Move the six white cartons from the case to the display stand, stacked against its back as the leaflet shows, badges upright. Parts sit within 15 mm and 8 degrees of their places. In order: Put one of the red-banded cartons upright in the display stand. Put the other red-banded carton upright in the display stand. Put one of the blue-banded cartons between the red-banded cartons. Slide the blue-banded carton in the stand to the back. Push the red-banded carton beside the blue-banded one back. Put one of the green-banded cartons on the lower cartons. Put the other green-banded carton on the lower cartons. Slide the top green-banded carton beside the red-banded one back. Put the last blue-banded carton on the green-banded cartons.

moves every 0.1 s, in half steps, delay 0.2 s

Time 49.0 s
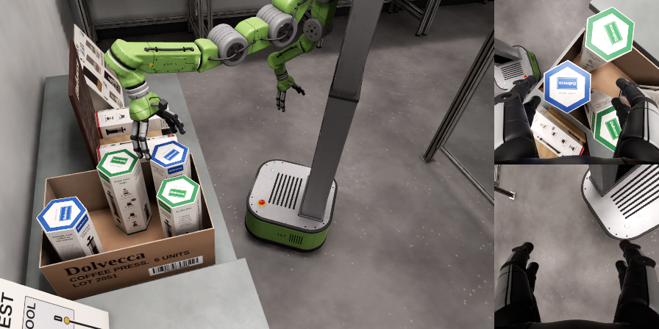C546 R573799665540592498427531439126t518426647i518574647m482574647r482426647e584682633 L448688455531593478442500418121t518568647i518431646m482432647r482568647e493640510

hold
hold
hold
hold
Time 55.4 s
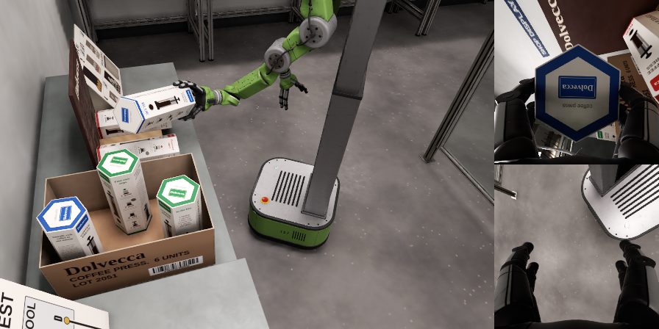C546 R574799667540592499427531439126t518426647i518574647m482574647r482426647e585682634 L445716538420474446502589455099t518559648i518443647m482444647r482558647e538671552

L503526522461514453500e541492481
Re497498503 L500524520460514456500e530484485
L498524519460514456500
L498526517460514456500
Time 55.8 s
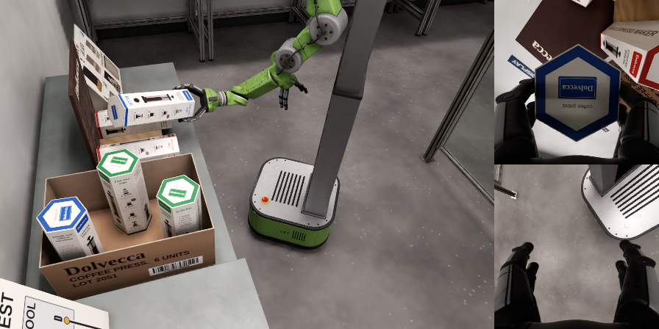C546 R574799667540592499427531439126t518426647i518574647m482574647r482426647e585681635 L445723543409493460525568431099t518559648i518443647m482444648r482558647e546668548

L498524517460514456500
L495526515460514457500
L492524512461514461500e504488499
L494524510463514463500
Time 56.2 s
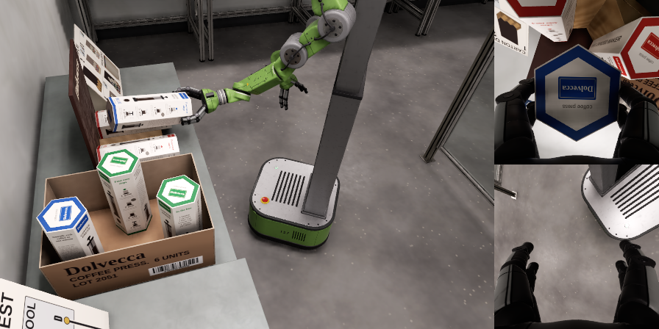C546 R574799667540592499427531439126t518426647i518574647m482574647r482426647e585682635 L444730547406515469535534413099t518559648i518443647m482443648r482558647e548662547

L495520507471512469500
L495514505477510478500e496496501
L497508503485508487500
L500504500490504494500
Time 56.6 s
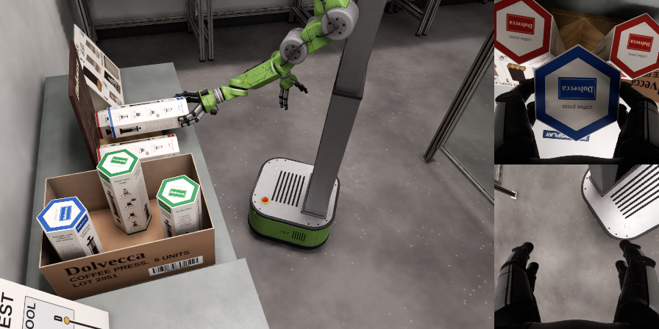C546 R574799667540592499427531439126t518426647i518574647m482574647r482426647e585682635 L442736549409532472531505405099t518558648i518443647m482443648r482558647e548659547

hold
hold
hold
hold
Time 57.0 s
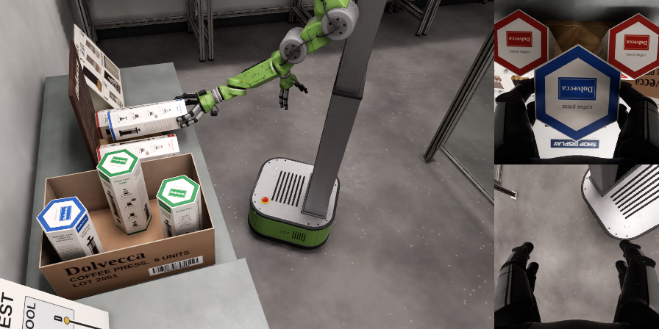C546 R574799667540592499427531439126t518426647i518574647m482574647r482426647e585682634 L442737549410535473529500404099t518558648i518443647m482443648r482558647e547659547

L502496502497500507500
L502494500
hold
hold
